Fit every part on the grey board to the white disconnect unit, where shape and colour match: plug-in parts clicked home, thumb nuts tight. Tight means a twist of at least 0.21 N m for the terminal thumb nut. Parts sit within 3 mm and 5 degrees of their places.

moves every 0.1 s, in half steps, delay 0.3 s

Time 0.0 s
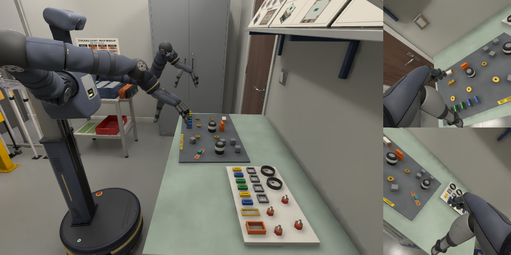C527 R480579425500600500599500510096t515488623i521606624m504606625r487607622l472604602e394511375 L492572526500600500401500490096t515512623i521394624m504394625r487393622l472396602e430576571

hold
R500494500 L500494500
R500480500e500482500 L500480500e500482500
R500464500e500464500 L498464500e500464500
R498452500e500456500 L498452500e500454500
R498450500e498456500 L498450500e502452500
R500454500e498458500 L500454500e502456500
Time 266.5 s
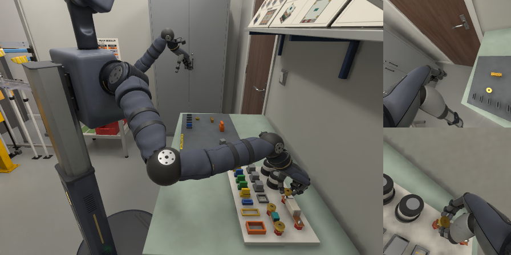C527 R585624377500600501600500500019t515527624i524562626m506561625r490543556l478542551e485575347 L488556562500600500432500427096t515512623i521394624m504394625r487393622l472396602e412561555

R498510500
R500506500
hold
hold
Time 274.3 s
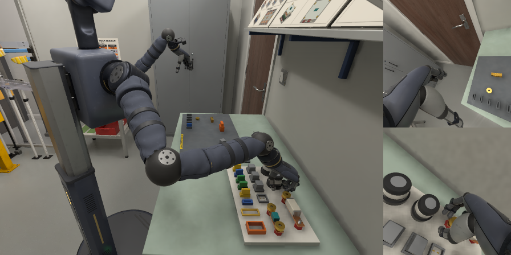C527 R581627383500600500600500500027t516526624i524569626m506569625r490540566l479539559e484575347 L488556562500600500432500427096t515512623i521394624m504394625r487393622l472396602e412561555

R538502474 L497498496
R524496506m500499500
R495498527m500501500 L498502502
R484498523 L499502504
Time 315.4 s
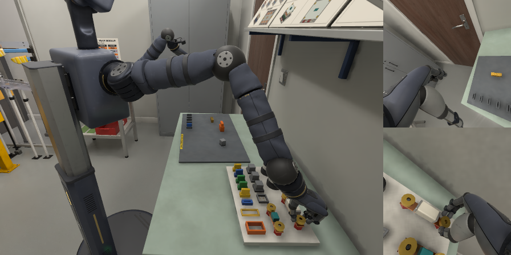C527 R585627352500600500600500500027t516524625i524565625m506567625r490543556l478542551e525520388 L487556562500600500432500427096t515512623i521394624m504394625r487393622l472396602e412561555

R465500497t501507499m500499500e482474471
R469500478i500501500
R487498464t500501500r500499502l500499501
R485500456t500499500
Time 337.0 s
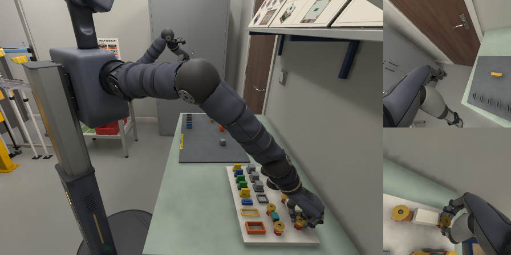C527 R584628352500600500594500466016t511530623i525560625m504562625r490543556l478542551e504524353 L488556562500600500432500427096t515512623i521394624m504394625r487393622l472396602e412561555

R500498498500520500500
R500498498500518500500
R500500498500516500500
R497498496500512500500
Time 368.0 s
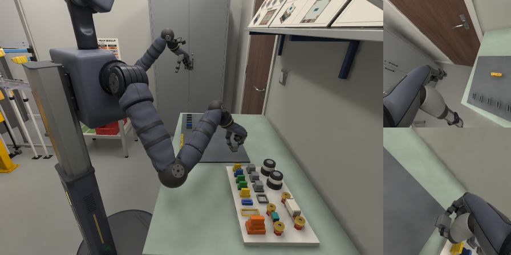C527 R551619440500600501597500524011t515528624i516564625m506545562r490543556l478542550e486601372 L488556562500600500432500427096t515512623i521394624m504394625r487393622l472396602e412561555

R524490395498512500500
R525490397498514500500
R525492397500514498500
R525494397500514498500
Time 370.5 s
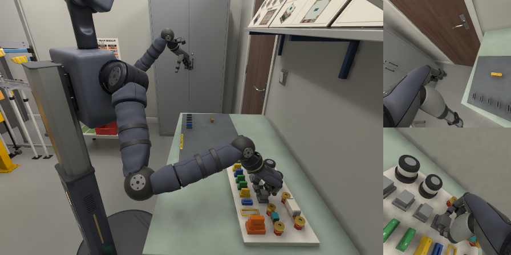C527 R565628379500600500600500501011t517528624i516564625m506545562r490543556l478542550e466596356 L488556562500600500432500427096t515512623i521394624m504394625r487393622l472396602e412561555

R500524498500500502500i503467484m500500499
R501518496i506468484
R501506496
R499500496
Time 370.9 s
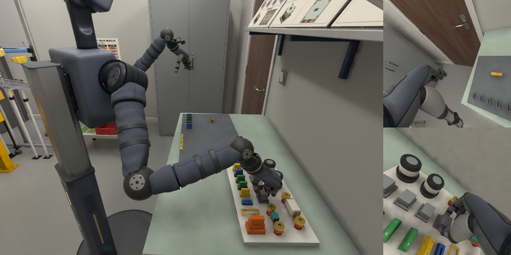C527 R565630379501600500600499501010t515529624i516563625m506545563r490543557l478542551e466597356 L487556563500600500432500427096t515512623i521394624m504394625r487393622l472396602e412561555

R501496496
R499494496
R499492496
hold
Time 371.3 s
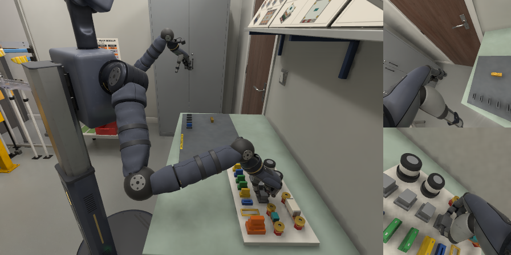C527 R565630379500600501600500501010t515529624i515563625m506545562r490543556l478542551e466597356 L487557562500600500432500427096t515512623i521394624m504394625r487393622l472396602e411561555

hold
R499496496t504526491i504475490
R499498496t501509498i501491498
Rt500499500i500501500
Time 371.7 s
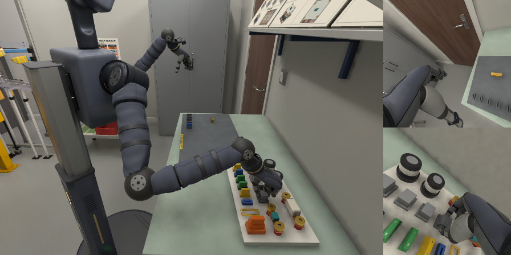C527 R565630379499600501600501501010t515529624i515563625m506545562r490543556l478542551e466597356 L488557562500600500432500427096t515512623i521394624m504394625r487393622l472396602e412561555

Rt500498500i500502500
Rt500497500i500503500
Rt500496500i500503500
Rt500491500i500510500m500499505r500498503l500498503
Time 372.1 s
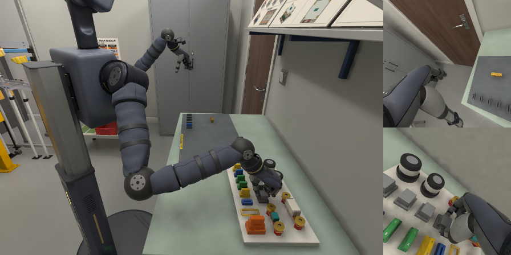C527 R565630379500600501600500501013t515527624i515565625m506545562r490543556l478542551e466597356 L488556562500600500432500427096t515512623i521394624m504394625r487393622l472396602e412561555

Rt500493500i500508500m500499506r500497504l500499503
Rm500501507r500498506l501498505
Rm500500506l500499503
Rm500500505l500500503e502508508
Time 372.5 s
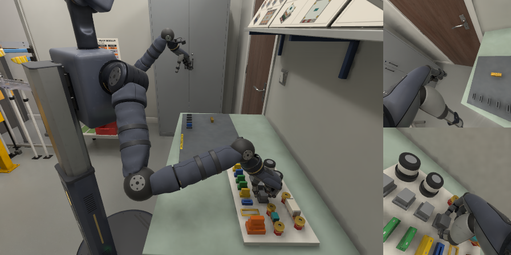C527 R565630379500600501600500500022t515521624i515572625m506544565r490542558l478541553e465597356 L488556562500600500432500427096t515512623i521394624m504394625r487393622l472396602e412561555

Rm500499504r500500502l500500502e501526526
R500500500r500500502e500536541
Rr500500502l500500501e501536547
Rr500500502l500500501e503524534
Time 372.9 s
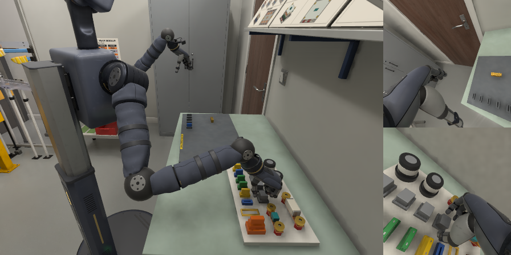C527 R565630379500600501600500500026t515518624i515575625m506544572r490541562l478540557e466597357 L488556562500600500432500427096t515512623i521394624m504394625r487393622l472396602e412561555

Rr500500502
hold
Rl501499501
hold
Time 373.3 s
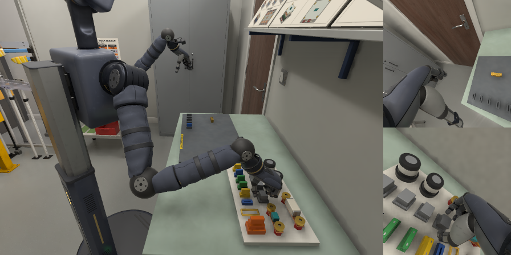C527 R565630379500600501600500501026t515518624i515575625m506544574r490540565l478540559e466604365 L488556562500600500432500427096t515512623i521394624m504394625r487393622l472396602e412561555

hold
R496476513
R491456528
R483456558
R474468587
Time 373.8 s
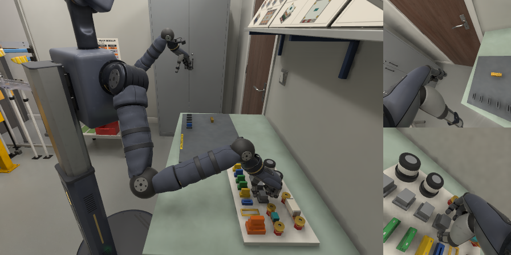C527 R565630379500600501600500501026t515518624i515575625m506544574r490540566l479539560e466604365 L488556562500600500432500427096t515512623i521394624m504394625r487393622l472396602e412561555

R469482602
R470494604
R470498604
R470500604
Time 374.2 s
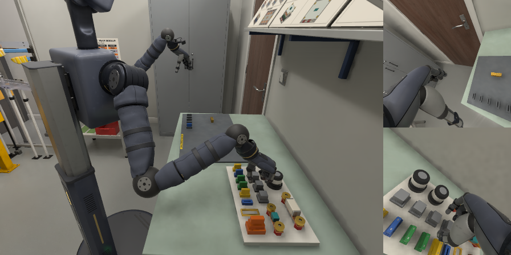C527 R562621391500600501600500500026t515518624i515575625m506544574r490540566l479539560e468605367 L488556562500600500432500427096t515512623i521394624m504394625r487393622l472396602e412561555

R469502602500498500500
R467500602
R465500603
R465500603
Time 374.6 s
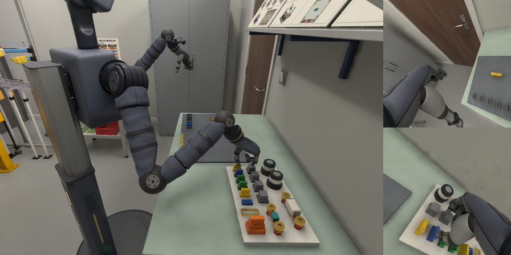C527 R555620414500600500600500500026t515518624i515575625m506544574r490540566l479539560e470609375 L488556562500600500432500427096t515512623i521394624m504394625r487393622l472396602e412561555

R463500601
R459500600
R456500598
R454500599e509510566
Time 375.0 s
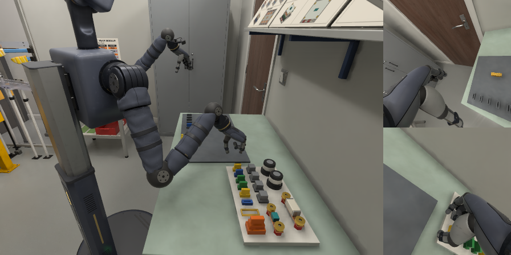C527 R548621437500600500600500501026t515518624i515575625m506544574r490540566l479539560e474613386 L488556562500600500432500427096t515512623i521394624m504394625r487393622l472396602e412561555

R452500597
R452500595
R449500594
R445502592
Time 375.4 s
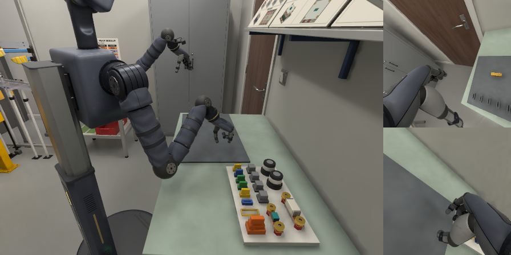C527 R538621459500600500600500501026t515518624i515575625m506544574r490540566l479539560e476616401 L488556562500600500432500427096t515512623i521394624m504394625r487393622l472396602e412561555

R443500593
R443500591e487496570
R440500589
R440500589
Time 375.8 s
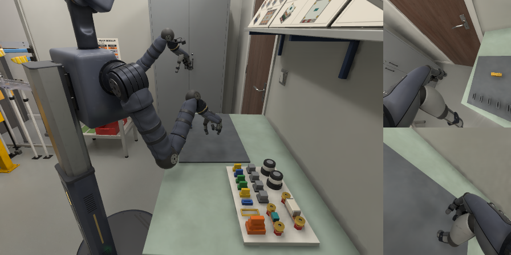C527 R527621479500600500600500501026t515518624i515575625m506544574r490540566l479539560e475617417 L488556562500600500432500427096t515512623i521394624m504394625r487393622l472396602e412561555

R440500589500498500500
R440502589e490482563
R440504587e515476554
R445508580e526472550
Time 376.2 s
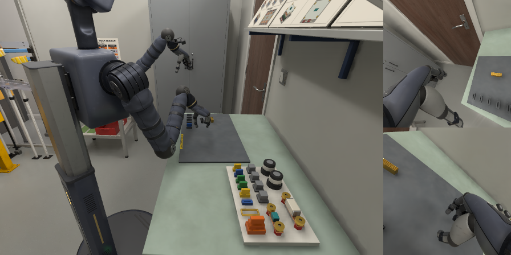C527 R514621500500600500600500501026t515518624i515575625m506544574r490540566l479539560e471616433 L488556562500600500432500427096t515512623i521394624m504394625r487393622l472396602e412561555

R457516561e521476537
R472520542e513484522
R485512519e506492509
R497504505
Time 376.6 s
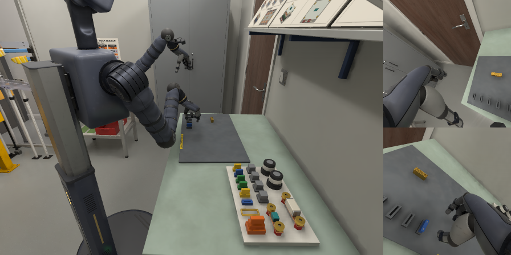C527 R499622521501600500600499502026t515518624i515575625m506544574r490540566l479539560e473609448 L488556562500600500432500427096t515512623i521394624m504394625r487393622l472396602e412561555

hold
hold
hold
hold
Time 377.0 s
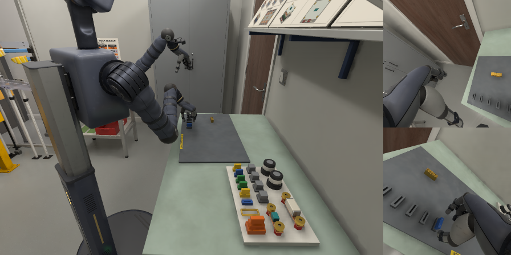C527 R497625524500600500600500502026t515518624i515575625m506544574r490540566l479539560e474608450 L488556562500600500432500427096t515512623i521394624m504394625r487393622l472396602e412561555

R500512498e511500494
R500526498e518500488
R500528498e512502489
R500524500
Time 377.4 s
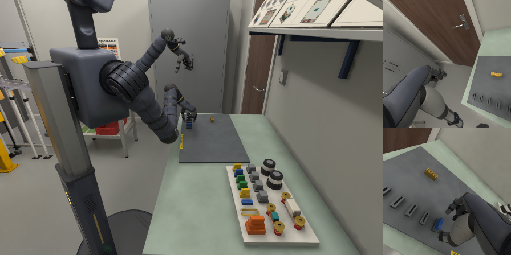C527 R497625524500600500600500502026t515518624i515575625m506544574r490540566l479539560e474608449 L488556562500600500432500427096t515512623i521394624m504394625r487393622l472396602e412561555

R500514500
hold
hold
hold
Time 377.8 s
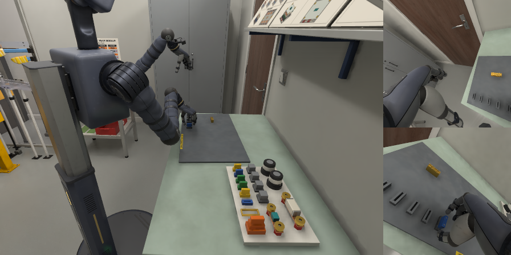C527 R497631524500600500600500502026t515518624i515575625m506544574r490540566l479539560e476609447 L488556562500600500432500427096t515512623i521394624m504394625r487393622l472396602e412561555

Rt500504500i500496500
Rt500505500i500495500
Ri500495500
Rt500504500i500495500
Rt500504500i500495500
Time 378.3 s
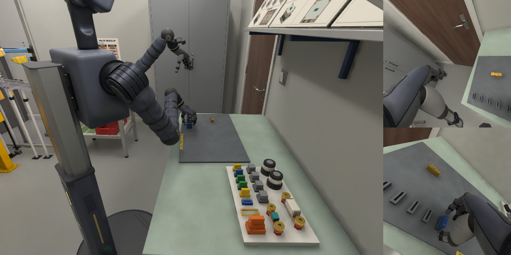C527 R497631524500600500600500502024t515520624i515573625m506544574r490540566l479539560e476609447 L488556562500600500432500427096t515512623i521394624m504394625r487393622l472396602e412561555

Ri500495500
Rt500504500i500495500
Rt500502499i500497499
Rt500508498i501491497m500500498r500500498l500500498
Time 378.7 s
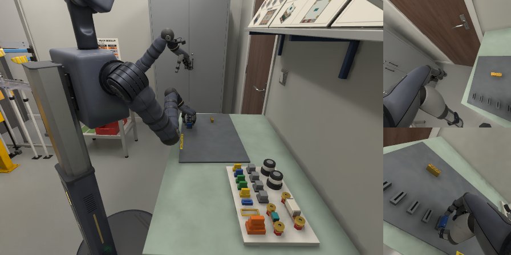C527 R497631524500600500600500502016t515525624i515568626m506544574r490540566l479539560e476609447 L488556562500600500432500427096t515512623i521394624m504394625r487393622l472396602e412561555

Rt501515496i502485495m500500497r500500497
Rt501517495i502484495m500500497l501500497
Rm500500497r500500497
Rt502517496m500500497r500500497l501501497
Rm500500497r500500497
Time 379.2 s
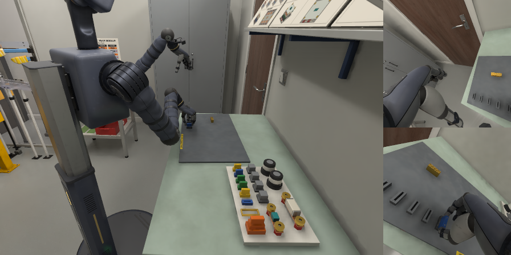C527 R497631524500600500600500502014t515525624i515565625m507544572r490540564l479539558e476609447 L488556562500600500432500427096t515512623i521394624m504394625r487393622l472396602e412561555

Rm500500497r500500497l500500498
Rm500500497r500500497l500500498
hold
Rt501516496m500500497r500501498l500501498
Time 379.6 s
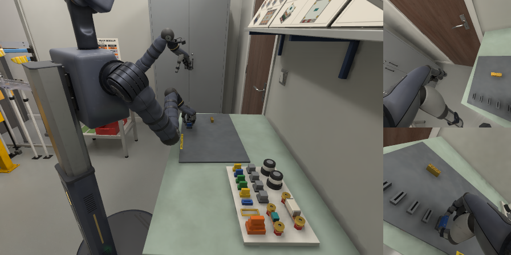C527 R497631524500600500600500502013t515526624i515565625m507544569r490540561l479540555e476609447 L488556562500600500432500427096t515512623i521394624m504394625r487393622l472396602e412561555

hold
hold
Rm500501498r499501499l500501499
hold
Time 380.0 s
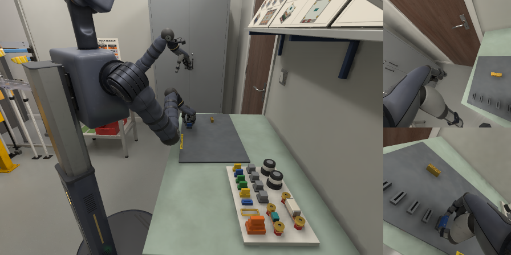C527 R497631524500600500600500502013t515526624i515565625m507544565r491541558l479540552e476609447 L488556562500600500432500427096t515512623i521394624m504394625r487393622l472396602e412561555

hold
R500480500r500501499
R500460500
R500452500e497490517
R500460500e473500518
R500476500e472504514
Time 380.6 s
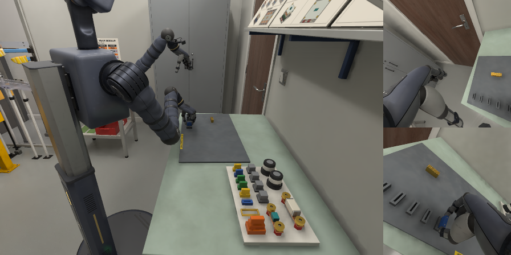C527 R497628524500600500600500502013t515526624i515565625m507545562r490542556l478541551e476609448 L488556562500600500432500427096t515512623i521394624m504394625r487393622l472396602e412561555

hold
hold
hold
hold
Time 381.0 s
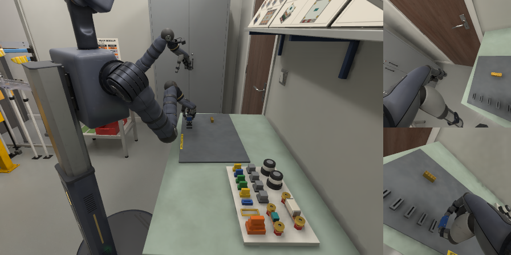C527 R497621524500600500600500502013t515526624i515565625m507545562r490542556l478541551e473608451 L487556562500600500432500427096t515512623i521394624m504394625r487393622l472396602e412561555

hold
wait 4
R516498478
R534498455
R548498431
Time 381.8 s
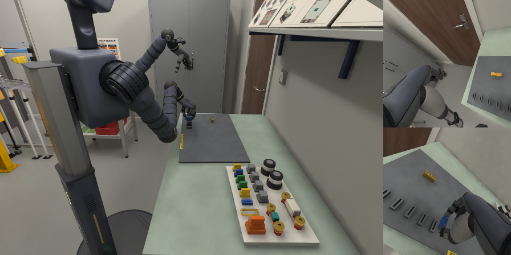C527 R497621524500600500600500502013t515526624i515565625m507545562r490542556l478541551e472608451 L488556562500600500432500427096t515512623i521394624m504394625r487393622l472396602e412561555

R559498417500502500500
R562498412
R560496413
R558496411500500500500
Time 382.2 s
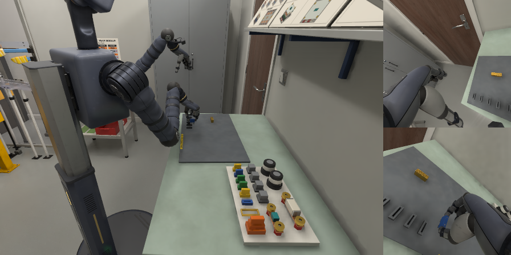C527 R503620516500600500600500502013t515526624i515565625m507545562r490542556l478541551e476610444 L487556562500600500432500427096t515512623i521394624m504394625r487393622l472396602e412561555

R557498409
R557498407
R555496408
R553496406
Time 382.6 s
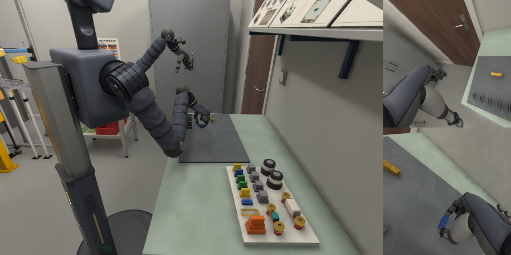C527 R517620496500600501600500501013t515526624i515565625m507545562r490542556l478541551e482613427 L488556562500600500432500427096t515512623i521394624m504394625r487393622l472396602e412561555

R551496406
R546496405e505486413
R544498402500502500500e501482410
R541498400
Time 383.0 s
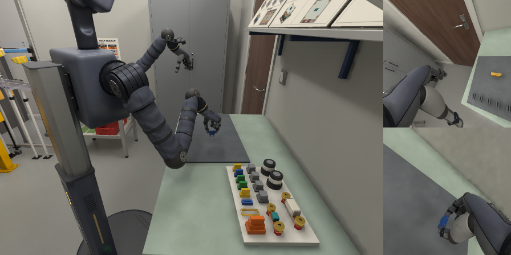C527 R529619475500600501600500501013t515526624i515565625m507545562r490542556l478541551e485613409 L488556562500600500432500427096t515512623i521394624m504394625r487393622l472396602e412561555

R539496400
R535496399
R531496398
R525496397
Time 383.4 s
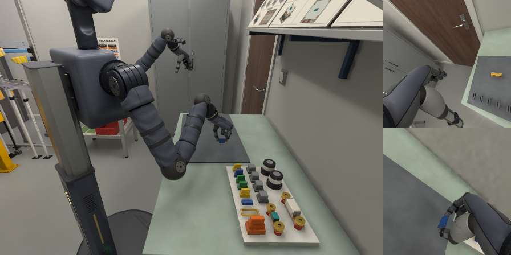C527 R539619454500600501600500501013t515526624i515565625m507545562r490542556l478541551e484610389 L488556562500600500432500427096t515512623i521394624m504394625r487393622l472396602e412561555

R520496394
R514498393
R510498394
R505496393
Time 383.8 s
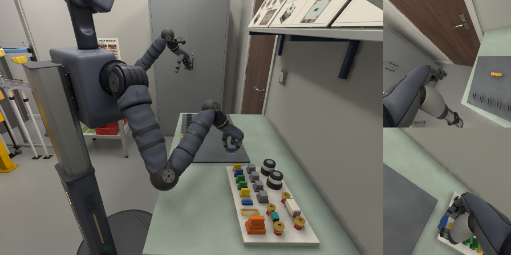C527 R546618431500600501600500501013t515526624i515565625m507545562r490542556l478541551e478605373 L488556562500600500432500427096t515512623i521394624m504394625r487393622l472396602e412561555

R505498393500502500500
R505498393
R504500395
R504508397
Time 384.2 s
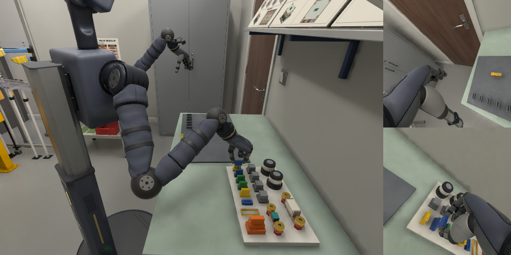C527 R549617408500600501600500501013t515526624i515565625m507545562r490542556l478541551e466601361 L488556562500600500432500427096t515512623i521394624m504394625r487393622l472396602e412561555

R506520405
R503530432
R501536463
R499524484
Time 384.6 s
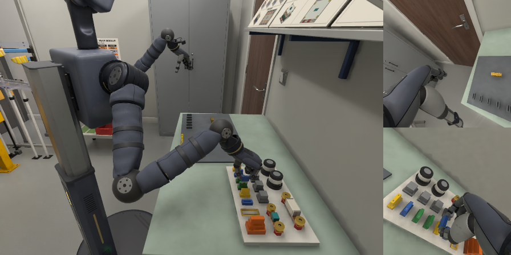C527 R550617384500600501600500500013t515526624i515565625m507545562r490542556l478541551e456598355 L488556562500600500432500427096t515512623i521394624m504394625r487393622l472396602e412561555

R499508496
hold
hold
R500500502
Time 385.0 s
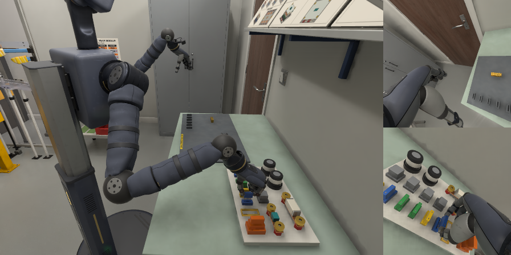C527 R550624374500600501600500500013t515526624i515565625m507545562r490542556l478541551e452598355 L488556562500600500432500427096t515512623i521394624m504394625r487393622l472396602e412561555

R500504502t500517495r500501499
R500508502
R500512500
R500510500
hold
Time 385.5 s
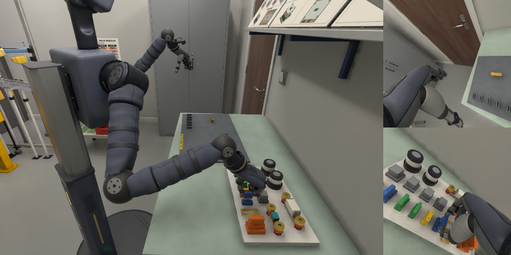C527 R550624374500600501600500500013t515526624i515565625m507545562r490543556l478541551e452598355 L488556562500600500432500427096t515512623i521394624m504394625r487393622l472396602e412561555

hold
hold
R500510500t503525491i504476491m500500501r500500501
R500520500t505533487i506469487
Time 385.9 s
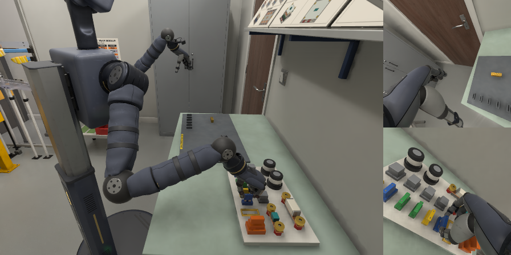C527 R550626374500600501600500500013t514527624i515565625m507545562r490543556l478541551e451599355 L487556562500600500432500427096t515512623i521394624m504394625r487393622l472396602e412561555

R500524500i506468486
R500524500t505533487r500500499
hold
hold
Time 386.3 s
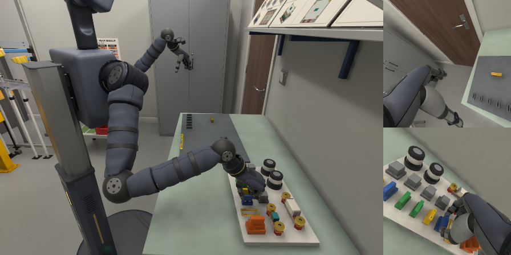C527 R550628374500600501600500500012t514527624i515565625m507545563r490543557l478541551e451599356 L487556562500600500432500427096t515512623i521394624m504394625r487393622l472396602e412561555

R502506498
R502498500
R502496500
R500494500
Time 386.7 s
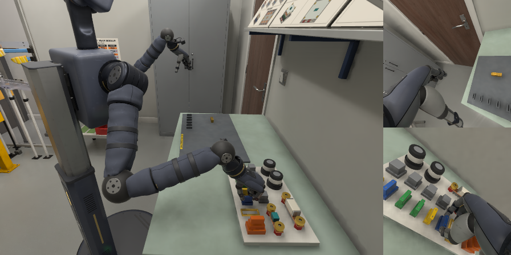C527 R550629374500600501600500500012t514528624i515565625m507545563r490543556l478541551e450600356 L487556562500600500432500427096t515512623i521394624m504394625r487393622l472396602e412561555

Rt505534486m500500499
hold
hold
R500498500t503518495i503483495
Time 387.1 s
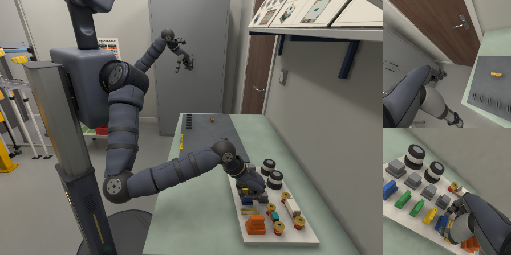C527 R550628374500600501600500500012t514527624i516565625m507545563r490543556l478541551e450599356 L488556562500600500432500427096t515512623i521394624m504394625r487393622l472396602e412561555

Rt500499500i500499500m500500501
Rt500499500i500501500
R501496504t500497500i500502500
R498480513500496500500t500497500i500503500
R497460525500492500500t500493500i499508500m500499503r500499502l500499501
R494460554500486500500i499508500m500499506r500497503l501497503
R492472585500478502500t501495500r500498506l500498505
